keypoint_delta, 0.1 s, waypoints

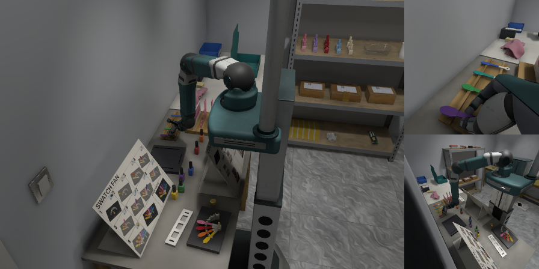R -220 1164 1553, -59 81 0, 11 8 99, 0, tips 15 38 124, 16 59 125, 7 44 66. Base. Camera 1193, -2 60 80, 100 3 0

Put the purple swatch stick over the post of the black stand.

R500481500500500501500500501t500505498i501494498m500500498 B500500500
